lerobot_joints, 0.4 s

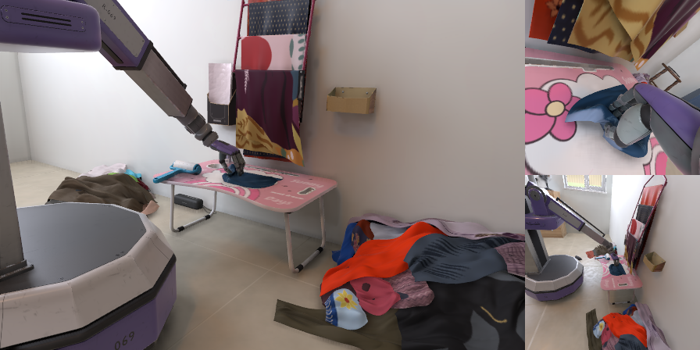R joints -8 53 233 -59 -52 108, 693 -43 276, 7 -14 -99, 46 -87 16, 25, tips 13 38 120, 21 81 124, 5 75 125, -11 76 123, -29 79 107. Torso joints 388. Camera -378 -853 622, 82 52 -26, 54 -84 3
{"j1.pos": -7.5, "j2.pos": 52.9, "j3.pos": 232.8, "j4.pos": -59.2, "j5.pos": -51.8, "j6.pos": 107.8, "grip.pos": 27, "thumb_x.pos": 13.3, "thumb_y.pos": 38.0, "thumb_z.pos": 120.2, "index_x.pos": 20.5, "index_y.pos": 81.1, "index_z.pos": 123.7, "middle_x.pos": 4.5, "middle_y.pos": 74.7, "middle_z.pos": 125.2, "ring_x.pos": -11.0, "ring_y.pos": 75.6, "ring_z.pos": 122.8, "little_x.pos": -29.1, "little_y.pos": 78.5, "little_z.pos": 107.2, "t1.pos": 387.7}

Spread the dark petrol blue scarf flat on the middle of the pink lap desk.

{"j1.pos": -11.0, "j2.pos": 52.7, "j3.pos": 231.1, "j4.pos": -58.3, "j5.pos": -54.1, "j6.pos": 109.8, "grip.pos": 44, "thumb_x.pos": 12.7, "thumb_y.pos": 32.6, "thumb_z.pos": 122.1, "index_x.pos": 20.6, "index_y.pos": 92.5, "index_z.pos": 122.2, "middle_x.pos": 4.5, "middle_y.pos": 86.3, "middle_z.pos": 125.2, "ring_x.pos": -11.7, "ring_y.pos": 87.0, "ring_z.pos": 122.0, "little_x.pos": -25.8, "little_y.pos": 88.2, "little_z.pos": 104.3, "t1.pos": 387.6}
